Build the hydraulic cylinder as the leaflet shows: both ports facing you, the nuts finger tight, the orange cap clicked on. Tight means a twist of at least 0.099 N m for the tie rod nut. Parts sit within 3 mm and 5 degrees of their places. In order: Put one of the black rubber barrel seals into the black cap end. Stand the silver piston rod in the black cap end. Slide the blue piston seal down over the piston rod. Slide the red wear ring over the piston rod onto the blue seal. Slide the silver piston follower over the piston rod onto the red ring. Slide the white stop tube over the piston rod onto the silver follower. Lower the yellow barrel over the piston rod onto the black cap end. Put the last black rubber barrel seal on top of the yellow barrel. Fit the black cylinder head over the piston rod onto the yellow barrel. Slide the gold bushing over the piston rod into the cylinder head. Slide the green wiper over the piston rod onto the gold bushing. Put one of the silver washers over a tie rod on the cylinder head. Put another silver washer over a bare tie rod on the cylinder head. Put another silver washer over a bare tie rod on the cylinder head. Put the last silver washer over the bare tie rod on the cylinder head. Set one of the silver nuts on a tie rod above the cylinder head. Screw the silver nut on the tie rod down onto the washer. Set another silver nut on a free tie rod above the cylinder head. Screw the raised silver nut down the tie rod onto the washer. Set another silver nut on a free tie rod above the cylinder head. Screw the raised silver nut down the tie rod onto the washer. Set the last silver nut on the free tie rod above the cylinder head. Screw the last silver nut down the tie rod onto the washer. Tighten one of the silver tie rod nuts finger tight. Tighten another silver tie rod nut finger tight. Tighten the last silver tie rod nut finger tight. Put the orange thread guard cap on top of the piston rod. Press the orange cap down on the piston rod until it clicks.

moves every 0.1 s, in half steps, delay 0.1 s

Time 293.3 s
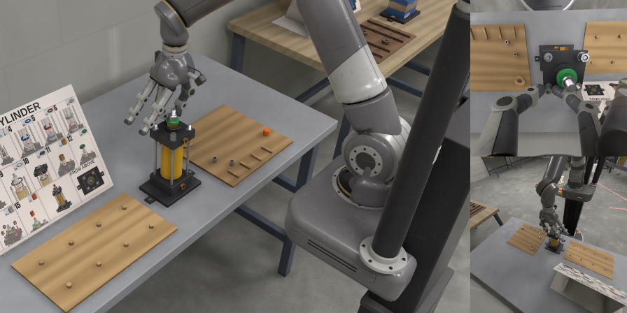C538 R483720576499600501432500427011t500482676i530625657m500516678r470622660e544595523

R498500499500600500500t500509496i500495505m500484493r500498502
R499500502500606500500t500514494i500493506m500479490r500494505
R500500503500606500500i500492506m500481491r500492506
R500498503500604500500t500510496i500495504m500485494r500495504
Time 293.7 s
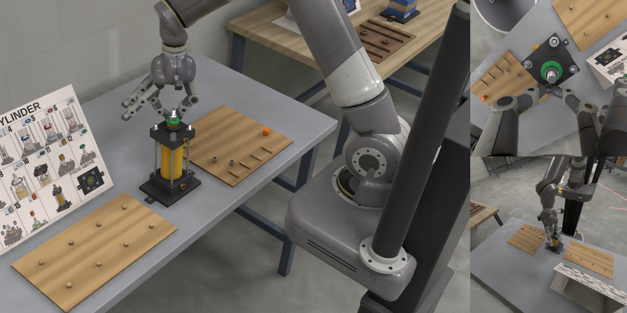C538 R482720576500600501400500494007t500483675i530619662m500514677r470617664e540596519

R500498503500604500500t500503499i500502498m500495498r500503498
R502498501500590500500t500499500i500506495m500501500r500508494e479506475
R502498501500514500500t500497500i500505496m500502500
R500500500500432500500t500496500m500503500
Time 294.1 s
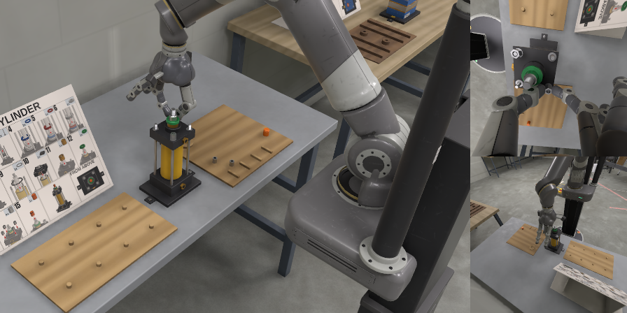C538 R482720576501600500418500558010t500481676i530620661m500515677r470617664e536597514

R500500500500398500500
R501500498500394500500
R500500497500394500500
R500498500500396500500t500504500i500503497m500497501r500505495
